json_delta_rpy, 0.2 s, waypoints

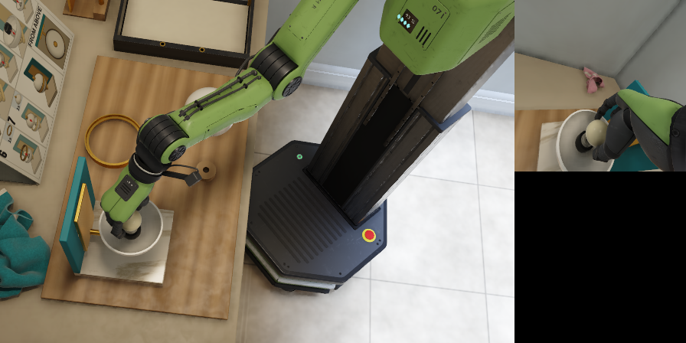R 665 -111 183, 0 0 -100, 99 11 0, 30, tips 5 15 125, 26 74 126, 7 45 69, -10 42 62. Base. Camera 864 253 1357, -37 -23 -90, -76 63 15

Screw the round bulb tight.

{"arm": {"position": {"x": -0.2, "y": -0.2, "z": -0.2}, "rotation": {"roll": -0.2, "pitch": 0.1, "yaw": -0.1}, "grip": 0.18, "thumb": {"thumb_x": -11.0, "thumb_y": 9.0, "thumb_z": 0.0}, "index": {"index_x": 10.0, "index_y": -9.0, "index_z": 0.0}, "middle": {"middle_x": 0.0, "middle_y": 0.0, "middle_z": -0.8}, "ring": {"ring_x": 0.0, "ring_y": 0.0, "ring_z": -0.8}}}
